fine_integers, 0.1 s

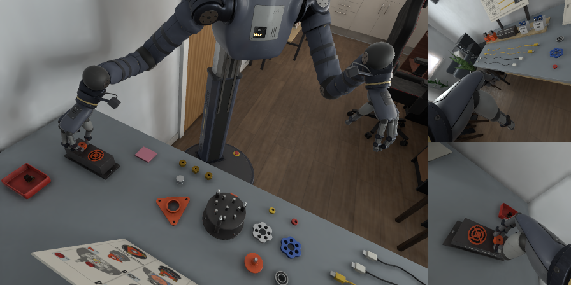R 242 -671 71, 1 -1 -100, 51 -86 1, 15, tips 12 32 124, 25 59 124, 7 65 126, -10 41 56, -22 41 51. L 581 118 240, 0 0 -100, -100 0 0, 96, tips 15 12 123, 21 -106 124, 4 -106 125, -13 -107 122, -28 -104 102. Base. Camera 874 -556 675, -62 35 -70, 38 92 13
24171,-67135,7105,30235,8233,69,1530,1161,3155,12368,2487,5876,12449,673,6494,12559,-1020,4138,5644,-2153,4094,5125,58061,11767,24012,22199,-22198,-13,9600,1503,1198,12309,2111,-10565,12424,402,-10619,12530,-1256,-10691,12154,-2816,-10436,10223,0,0,0

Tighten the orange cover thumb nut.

23883,-67544,7182,30269,8035,45,0,1570,5817,11300,2225,4981,12089,568,4959,11865,-1030,4250,5574,-2132,4147,5072,57881,11607,24130,22212,-22213,-5,9600,1501,1197,12309,2112,-10565,12424,402,-10619,12530,-1256,-10691,12154,-2816,-10436,10223,-7,0,-7
